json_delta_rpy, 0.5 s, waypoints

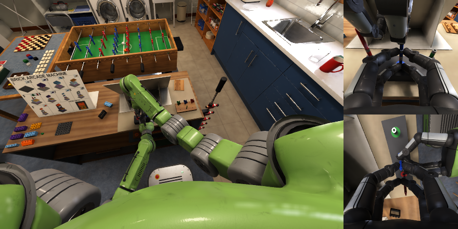R 525 121 886, 0 0 -100, -99 14 0, 1, tips 19 -8 147, 18 9 147, -18 6 146, -18 -6 145. L 511 103 830, 94 2 -34, 2 -100 0, 4, tips 19 11 146, 18 -9 146, -18 -5 146, -18 8 146. Base. Camera 98 -10 1548, 49 -8 -87, -16 -99 0

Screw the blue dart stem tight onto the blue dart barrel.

{"right": {"position": {"x": 14.5, "y": -14.2, "z": 0.0}, "rotation": {"roll": 0.1, "pitch": 0.1, "yaw": -70.3}, "grip": 0.00, "thumb": {"thumb_x": 0.0, "thumb_y": 8.8, "thumb_z": -4.1}, "index": {"index_x": 0.0, "index_y": -12.9, "index_z": -5.4}, "middle": {"middle_x": 0.0, "middle_y": -9.7, "middle_z": -4.6}, "ring": {"ring_x": 0.0, "ring_y": 8.8, "ring_z": -4.3}}, "left": {"position": {"x": -0.1, "y": -0.1, "z": 0.1}, "grip": 0.00, "thumb": {"thumb_x": 0.0, "thumb_y": -4.0, "thumb_z": -1.5}, "index": {"index_x": 0.0, "index_y": 6.3, "index_z": -2.6}, "middle": {"middle_x": 0.0, "middle_y": 5.9, "middle_z": -2.5}, "ring": {"ring_x": 0.0, "ring_y": -5.5, "ring_z": -2.2}}, "base": {"forward": 0.0, "left": 0.1, "turn_left": 0.0}}
